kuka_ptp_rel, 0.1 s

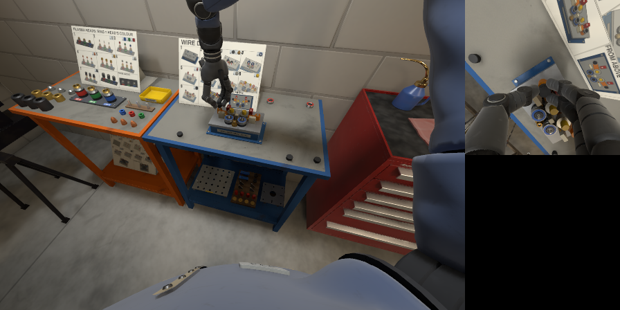R joints 127 11 -128 99 -57 30 -131, 772 8 115, 2 -3 -100, 58 -81 4, 11, tips 0 -17 176, 15 16 178, -15 18 177. Torso joints 604. Base. Camera 133 -9 535, 63 -4 -77, -7 -100 0

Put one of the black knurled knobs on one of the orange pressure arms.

PTP_REL {A1 -0.23, A2 -0.05, A3 -0.04, A4 -0.02, A5 0.09, A6 -0.22, A7 0.06}
GRIP(0.0)
